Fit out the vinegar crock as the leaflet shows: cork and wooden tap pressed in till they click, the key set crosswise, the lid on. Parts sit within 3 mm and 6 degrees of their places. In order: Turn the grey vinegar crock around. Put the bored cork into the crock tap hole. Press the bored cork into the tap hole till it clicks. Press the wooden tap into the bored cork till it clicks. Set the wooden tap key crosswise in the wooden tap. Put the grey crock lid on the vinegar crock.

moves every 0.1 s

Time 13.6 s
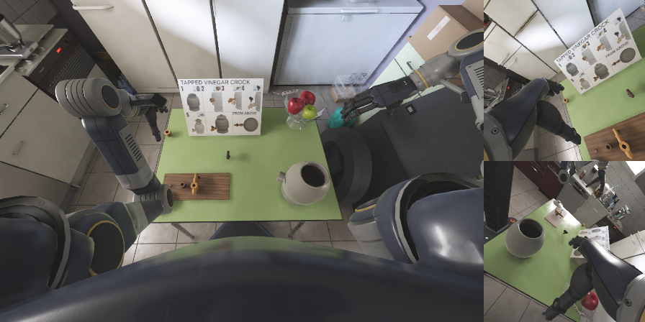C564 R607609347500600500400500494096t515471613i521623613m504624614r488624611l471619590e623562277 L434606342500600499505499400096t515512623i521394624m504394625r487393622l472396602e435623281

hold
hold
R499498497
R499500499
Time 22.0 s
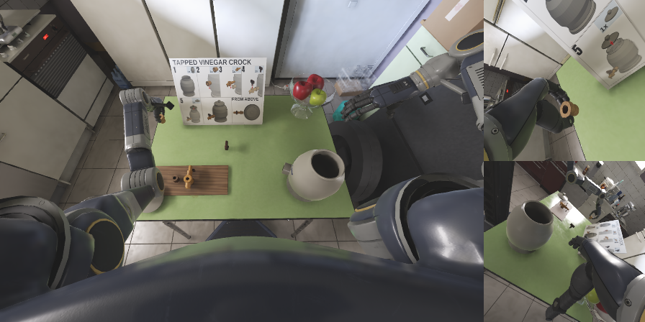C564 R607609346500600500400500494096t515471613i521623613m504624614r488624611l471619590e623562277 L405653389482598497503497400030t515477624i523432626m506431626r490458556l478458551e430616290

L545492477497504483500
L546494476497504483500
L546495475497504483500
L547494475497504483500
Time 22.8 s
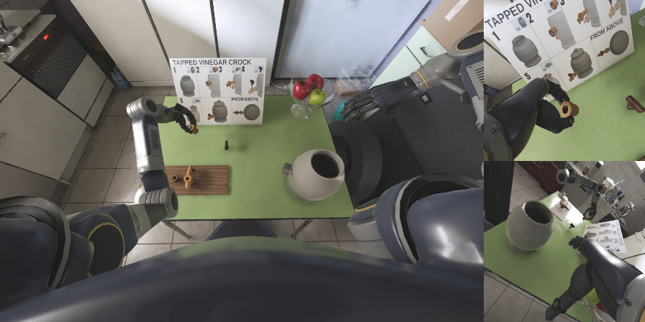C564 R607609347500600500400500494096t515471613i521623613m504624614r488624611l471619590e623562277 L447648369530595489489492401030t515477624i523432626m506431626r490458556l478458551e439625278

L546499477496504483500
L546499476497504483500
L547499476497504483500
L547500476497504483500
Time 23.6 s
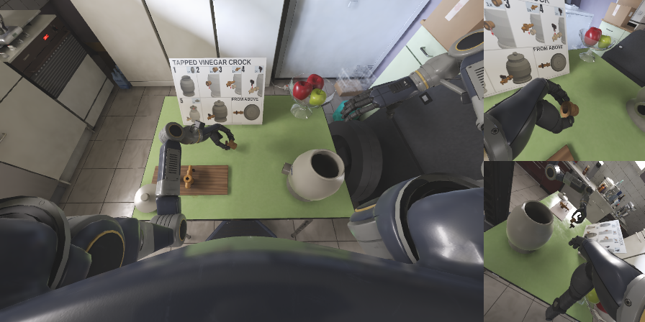C564 R607609347500600500400500494096t515471613i521623613m504624614r488624611l471619590e623562277 L490648347570567475473492404030t515477624i523432626m506431626r490458556l478458551e446630260

L547506475498504483500
L547506476497503483500
L547506476497503483500
L546506477498503483500
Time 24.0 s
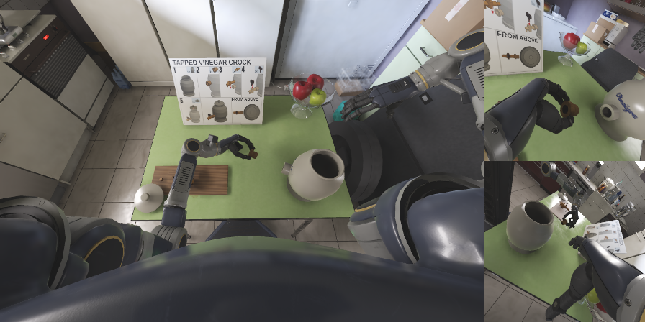C564 R607609347500600500400500494096t515471613i521623613m504624614r488624611l471619590e623562277 L511650337583546468466495406030t515477624i523432626m506431626r490458556l478458551e447631252

L546506477498503485500
L544505478498503487500
L535503482499502492500
L523501487500500497500
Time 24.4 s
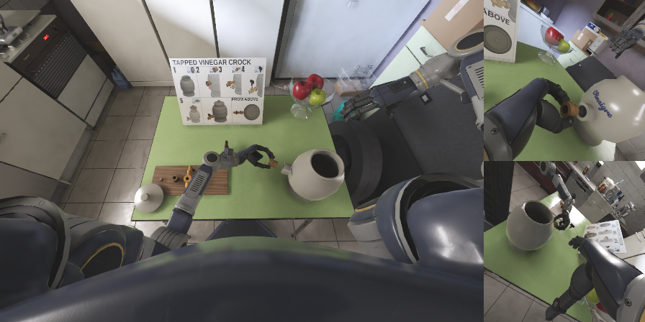C564 R607609347500600500400500494096t515471613i521623613m504624614r488624611l471619590e623562277 L530651328588530463462500408030t515477624i523432626m506431626r490458556l478458551e446631250

L511500493500500499500
hold
hold
hold
hold
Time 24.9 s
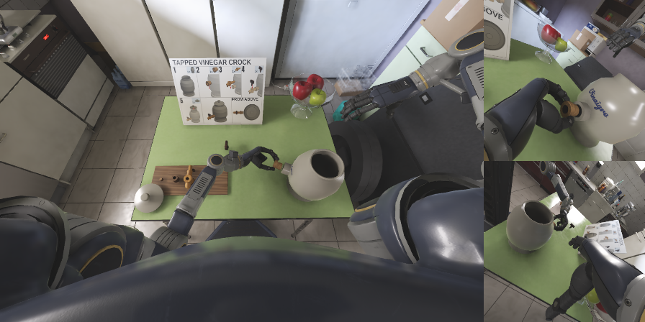C564 R607609347500600500400500494096t515471613i521623613m504624614r488624611l471619590e623562277 L533652326588529463461500408030t515477624i523432626m506431626r490458556l478458551e446631250

hold
L499499500
hold
hold
L499499499
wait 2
L500501498500500498500
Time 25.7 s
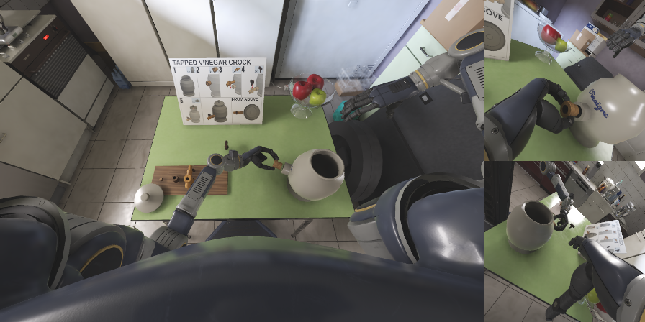C564 R607609347500600500400500494096t515471613i521623613m504624614r488624611l471619590e623562277 L533651326588529463462500408030t515477624i523432626m506431626r490458556l478458551e446631250

L501502498499499497500
L503501497
L505500496
L507500496
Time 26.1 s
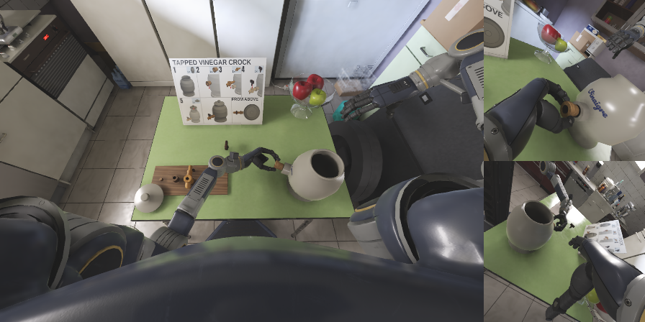C564 R607609347500600500400500494096t515471613i521623613m504624614r488624611l471619590e623562277 L535652325589526464462500407030t515477624i523432626m506431626r490458556l478458551e446631250

L507500496
hold
hold
hold
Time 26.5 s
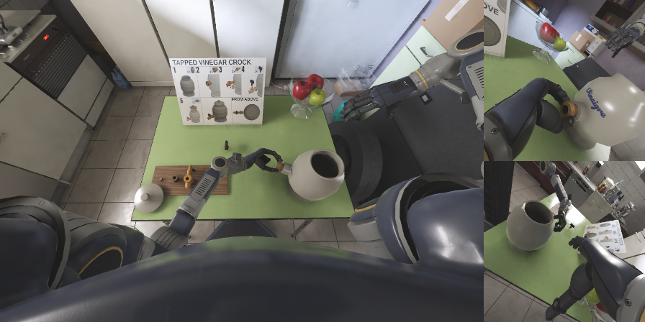C564 R607609347500600500400500494096t515471613i521623613m504624614r488624611l471619590e623562277 L537652324589526463462500407030t515477624i523432626m506431626r490458556l478458551e446631250

L503500498
L507500496
L509500496
L508500496t500489498i500505499m500505499
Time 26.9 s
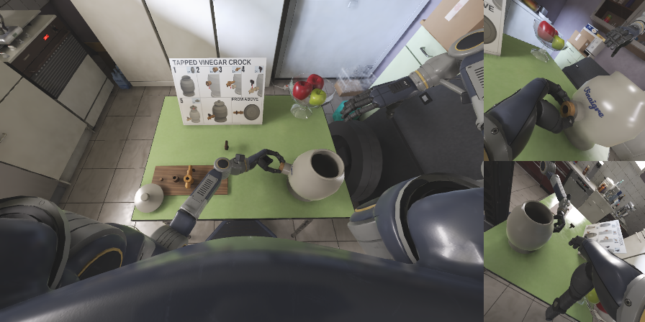C564 R607609347500600500400500494096t515471613i521623613m504624614r488624611l471619590e623562278 L540652324589526464462500407030t515478624i523433626m506432625r490458556l478458551e446631251

R499499499 Lt500496499i500502499m500502499
Lt500499500i500498500m500498500
Lt500501500i500497500m500497500
L501499498t500502500i500495501m500496500
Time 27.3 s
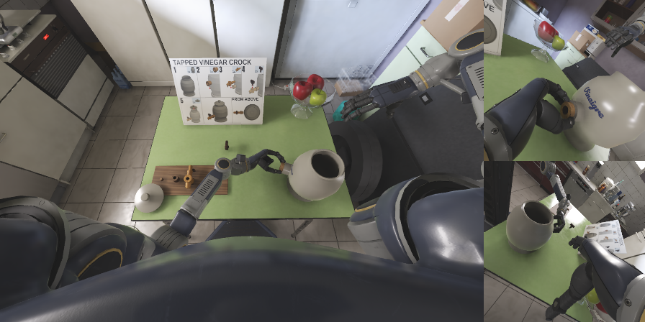C564 R607609347500600500400500494096t515471613i521623613m504624614r488624611l471619590e623562278 L540652324590526464463500407033t515480625i523433625m506430625r490458556l478458551e447631250

L495499500t500503500i500493501m500495500
L489499502t500498500i501499501m500505500r500502510l501503509
L486499504i500502500m500512500
L486500504i500502500
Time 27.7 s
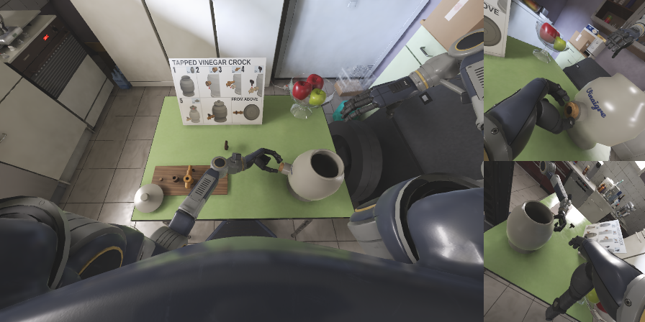C564 R607609347500600500400500494096t515471613i521623613m504624614r488624611l471619590e623562277 L536652325589526464462500407031t515479625i524430626m506436626r490460565l479461558e446631250

L491500502t500494499i500505499m500500499
Lt501488498i500508498m500499498r500500498l500499499
L499501499t500492500i500506500m500503500r501500500l500499500
L499503499t500491500i500504500m500504500r500500501
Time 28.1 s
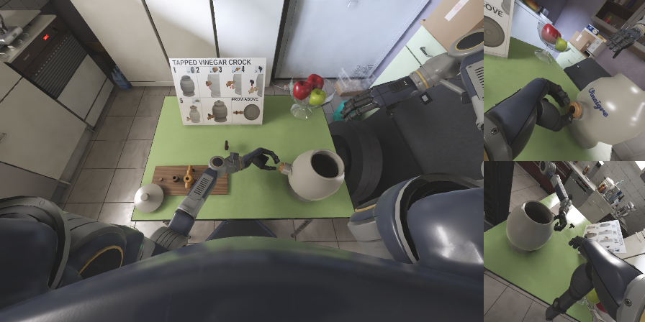C564 R607609347500600500400500494096t515471613i521623613m504624614r488624611l471619590e623562277 L535653325589526464462500407017t516470624i524437625m506438625r490460565l478460559e446631250

Lt499499501i500503501m500503501l500500501
Lt500497500i500504500m500502500
L500499499i500501500
L502499498t501492498i499504499m500505499r500500498l501500498
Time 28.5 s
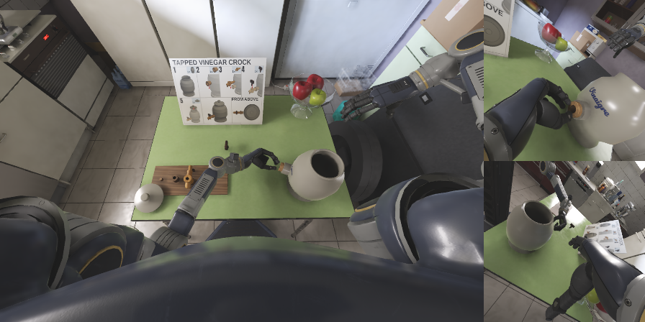C564 R607609347500600500400500494096t515471613i521623613m504624614r488624611l471619590e623562277 L535653325589526464462500407011t515467624i524440625m506441625r490460566l478461560e446631250

L504499497t500499500i500501500m500501500r500500499l501500500
L505499496t500495498i500504499m500502499r500500499l501500499
L507499495t499502500i501500500m500499500r500500501l500500501
L507500495t499502501m500498501
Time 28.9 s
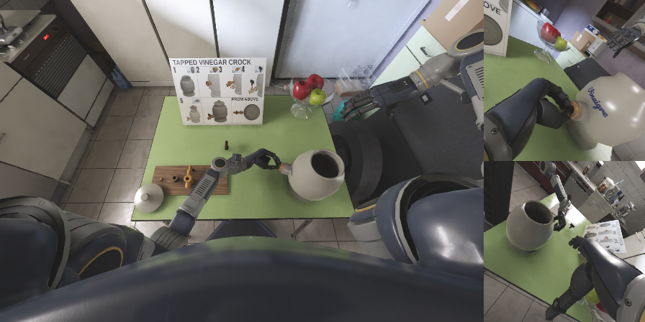C564 R607609347500600500400500494096t515471613i521623613m504624614r488624611l471619590e623562277 L537653325590526464463500407005t515463623i523444624m506443624r490460566l479461559e446631250

Li500498501m500498501
L503499495t500503501i500495502m500497501
L496498498i500494502m500498500
L488496502t500504500i501490502m500496500
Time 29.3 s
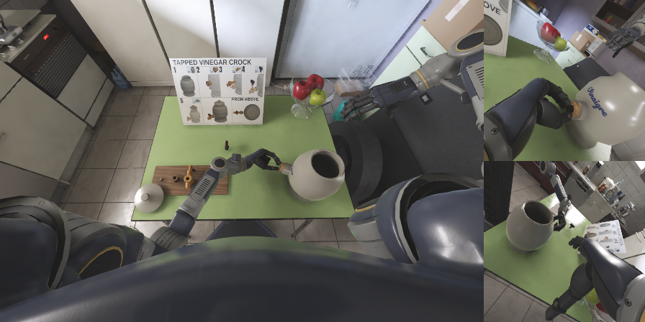C564 R607609347500600500400500494096t515471613i521623613m504624614r488624611l471619590e623562277 L536653325589526464462500407012t515467624i523440626m506440625r490460566l479460560e446631250

L484492506t500507500i501488501m500493500
L485489505i500494499
L490492503i500499499
hold
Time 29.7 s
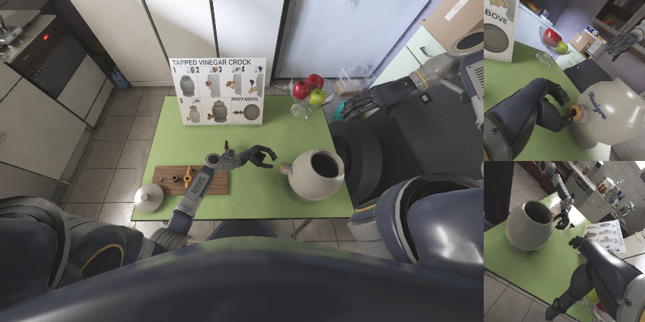C564 R607609347500600500400500494096t515471613i521623613m504624614r488624611l471619590e623562277 L531649327589526464462500407025t515473624i524433625m506433625r490460566l479460560e446631249

hold
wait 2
L492497498498496501500
L484494496497492504500
L478494495496488506500
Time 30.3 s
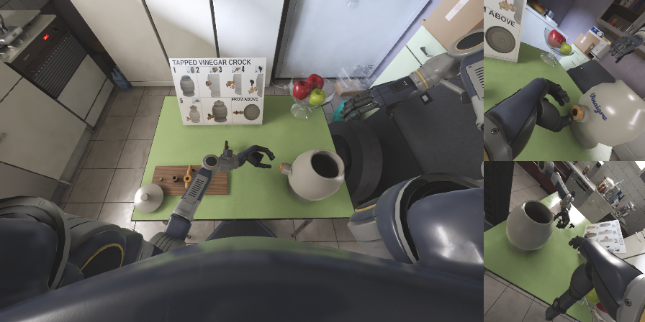C564 R607609347500600500400500494096t515471613i521623613m504624614r488624611l471619590e623562277 L528648326591528468468496405025t515473624i524433625m506433625r490460566l479460560e445631245

L475493495495485507500
L473491495495485507500
L472490495495485508500
L472491495495485508500
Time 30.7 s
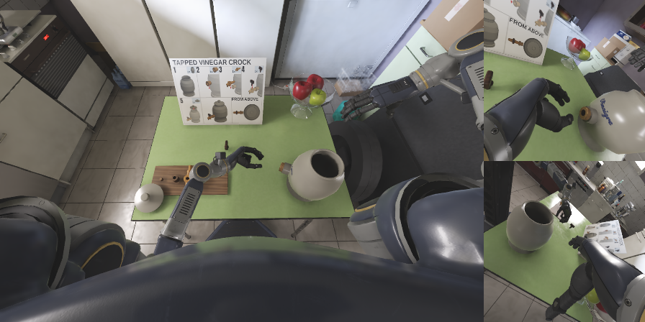C564 R607609347500600500400500494096t515471613i521623613m504624614r488624611l471619590e623562278 L517645325592537487491487401025t515473624i524433625m506433625r490460566l479460560e443629232

L473491494495484507500
L473491494494484507500
L474491495494485508500
L473492495495485508500
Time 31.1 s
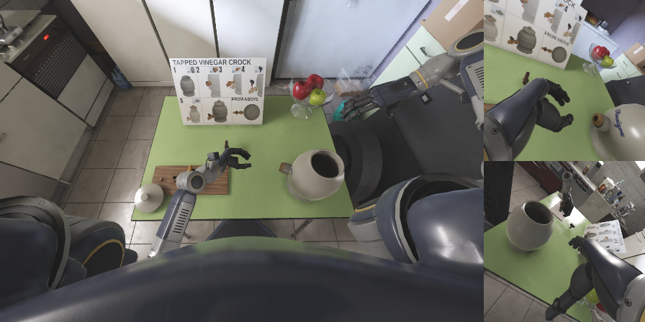C564 R607609347500600500400500494096t515471613i521623613m504624614r488624611l471619590e623562278 L505642324588547505517479404025t515473624i524433625m506433625r490460566l479460560e443626221

L474493495495485507500
L474494495495484507500e510493485
L474496495495484508500t500501500i500499500
L474498495495484508500
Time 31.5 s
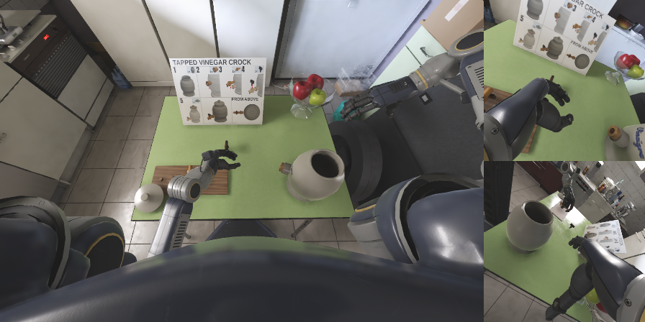C564 R607609347500600500400500494096t515471613i521623613m504624614r488624611l471619590e623562278 L493640323579558522542475413025t515473624i524433625m506433625r490460566l479460560e446623214

L475500495494485508500m500499500
L474502495494485508500
L474502495495485508500t500501500i500499500m500498500
L474503495495484508500m500499500
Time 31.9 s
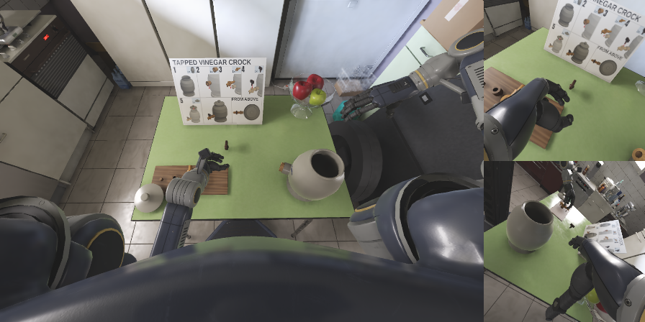C564 R607609347500600500400500494096t515471613i521623613m504624614r488624611l471619590e623562278 L481641322564569533564475427027t515474624i524432625m506432625r490460566l479460560e450621210

L475505496495484508500t500502500i500498500m500499500
L475507497494485508500i500499500m500499500
L474509496494485508500t500502500i500498500m500498500
L474510496495484508500i500499500
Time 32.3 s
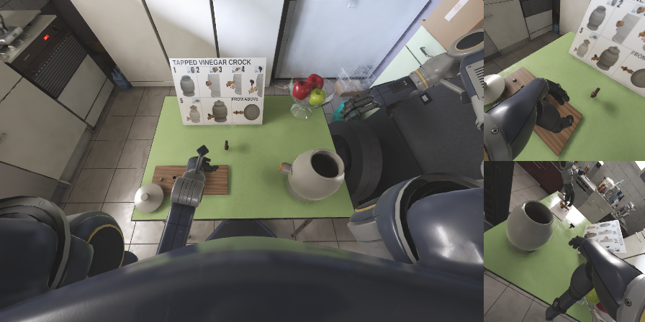C564 R607609347500600500400500494096t515471613i521623613m504624614r488624611l471619590e623562278 L469644321547579540582479447030t515476624i524430625m506430626r490460566l479460560e453621211

L476510496495484508500t500502500i500498500
L476509495495485508500i500499500m500499500
L475509495494485507500t500502500i500499500m500499500
L474509497494484507500i500499500m500499500
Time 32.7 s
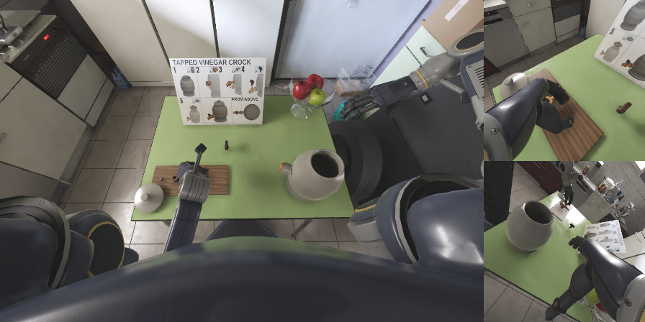C564 R607609347500600500400500494096t515471613i521623613m504624614r488624611l471619590e623562278 L458648319527586543594486470033t515478624i524429625m506429626r490460566l479460560e454623215

L475510498495484508500m500498500
L476510498495485508500i500499500
L478508498495486507500t501501500i500499500
L482506497496489506500
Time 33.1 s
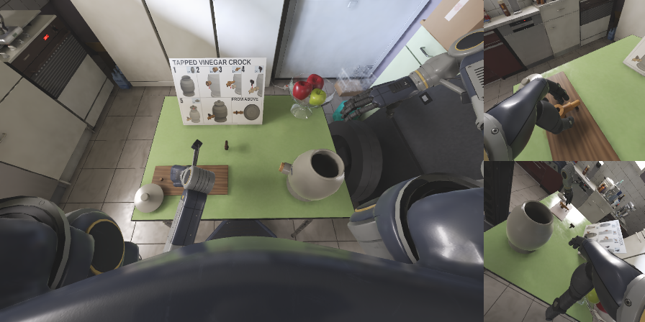C564 R607609347500600500400500494096t515471613i521623613m504624614r488624611l471619590e623562278 L447653319507591540600496493036t515478624i524428625m507427626r490460566l479460560e454626222

L487505497497492504500
L492502498t500501500
hold
L499500499500500500500
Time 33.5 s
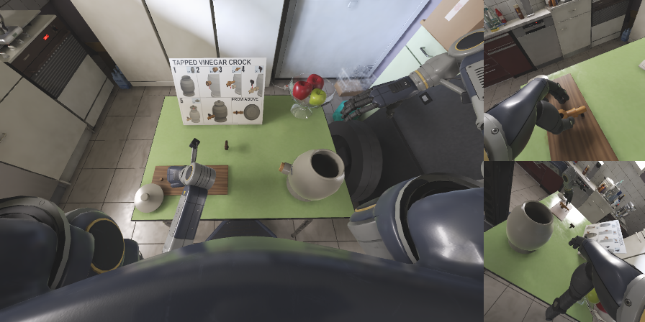C564 R607609347500600500400500494096t515471613i521623613m504624614r488624611l471619590e623562278 L443654318501593538600499500037t515479624i524427625m507427626r490460566l479460560e453627224

hold
L500502499
L501511499
L501521499500499500500t500496500i500504500m500505500
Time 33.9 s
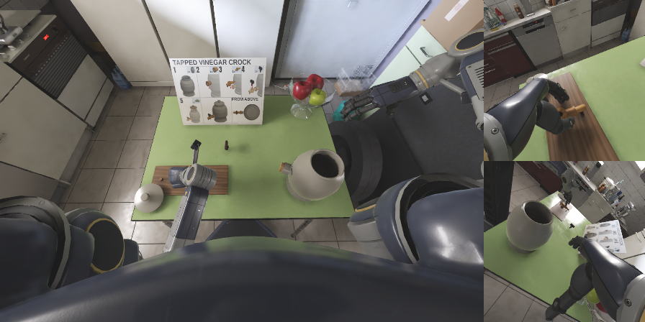C564 R607609347500600500400500494096t515471613i521623613m504624614r488624611l471619590e623562278 L444657318500593537600499501037t515480624i524427625m507427626r490460566l479460560e454627224

L501523499t500488500i500512500m500513500
L500518498500500500500i500512500m500513500
L499510498t500489500m500506499
Lt500501500
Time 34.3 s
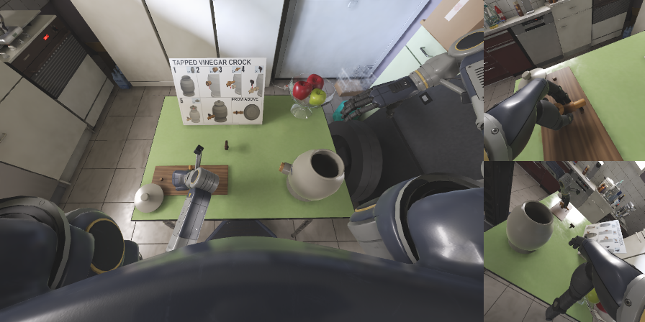C564 R607609347500600500400500494096t515471613i521623613m504624614r488624611l471619590e623562278 L444664318500593538600500501019t515471625i524438626m507437626r490460566l479460560e454626223

Lt500495498i499502499m499504498r500500499l500500499
Lt501490496i499505498m499507498r500500497l500500497
Lt501485496i499506498m499508498l501500497
Lt501486496r500500497
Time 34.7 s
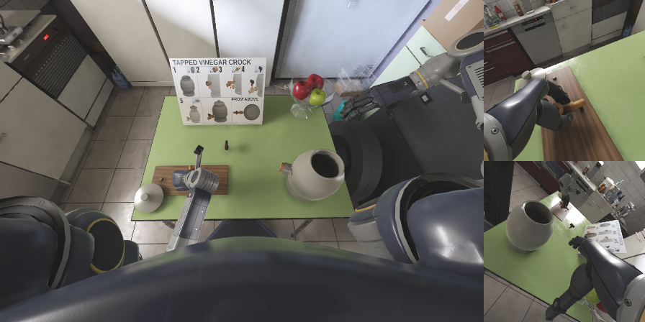C564 R607609347500600500400500494096t515471613i521623613m504624614r488624611l471619590e623562278 L444664318500593537600500501017t515471624i524438625m506438626r490460563l479460557e454626222

Lt501486496i499506498r500500497l501499498
Lm500507497l501500498
L499499499r500500497l500500498
L499496499r500500497l500500498
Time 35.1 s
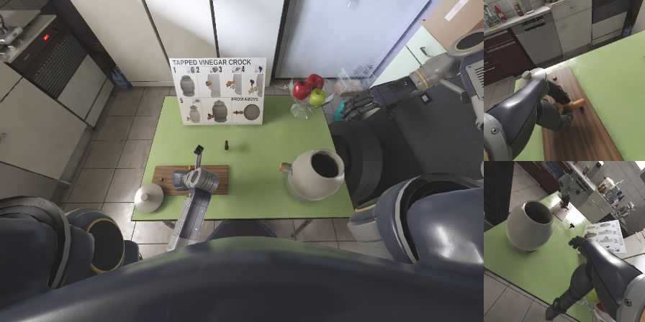C564 R607609347500600500400500494096t515471613i521623613m504624614r488624611l471619590e623562278 L444664318500593537600500501017t515470624i524438625m506439626r490460560l479460555e454626222

L499486499
L499477499r500499497l500499498
L500476500
L500479500
